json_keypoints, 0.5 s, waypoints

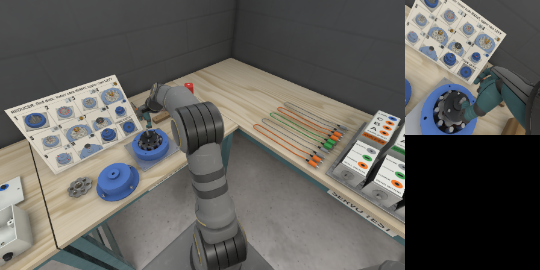R 590 -89 161, 2 24 -97, 100 -6 0, 30, tips 13 10 93, 13 69 94, 5 36 63. Base. Camera 0 104 670, 52 -47 -71, -67 -75 0
{"arm": {"points": [587.6, -118.0, 277.3, 564.9, -87.3, 160.9, 614.5, -90.3, 161.0], "thumb": [13.2, 10.4, 92.7], "index": [12.8, 69.1, 93.8], "middle": [5.1, 36.3, 62.7]}, "base": [0.0, 0.0, 0.000]}

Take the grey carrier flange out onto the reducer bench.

{"arm": {"points": [588.0, -118.1, 265.6, 566.7, -86.9, 149.4, 611.9, -89.6, 149.3], "thumb": [13.3, 13.1, 90.8], "index": [13.1, 64.8, 91.2], "middle": [5.1, 36.4, 63.2]}, "base": [-0.2, 0.2, 0.000]}
